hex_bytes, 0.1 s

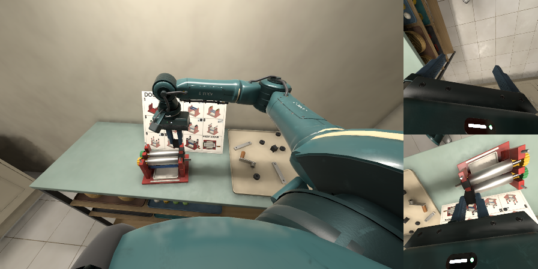R -97 367 356, 1 100 0, -100 1 9, 22. L -486 312 -89, 0 100 0, -48 0 -88, 110. Base. Head -31 43. Camera 565, 0 69 73, 100 0 0

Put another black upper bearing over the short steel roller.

7F69687E480280A7AAFF2800800800800800800000800800800800800
